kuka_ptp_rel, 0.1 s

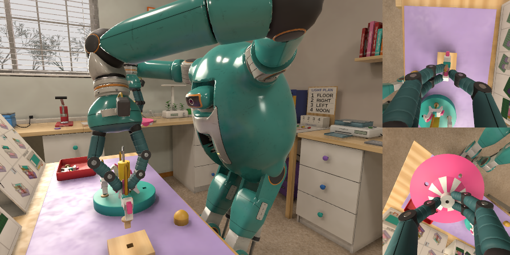R joints 94 69 -58 129 100 -95 -47, 367 -165 218, 0 0 -100, -64 77 0, 18, tips 0 -18 146, 12 17 146, -12 18 146. L joints 92 76 -75 103 -95 93 48, 481 342 146, -4 26 -97, 100 1 -4, 6, tips 0 12 145, 12 -9 146, -12 -12 146. Torso joints 444. Base. Camera 537 723 298, -43 -89 -16, -90 44 0

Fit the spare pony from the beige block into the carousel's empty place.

R: GRIP(2.6)
L: PTP_REL {A1 0.98, A2 -0.14, A3 0.58, A4 0.60, A5 0.87, A6 1.31, A7 0.79}
L: GRIP(0.0)
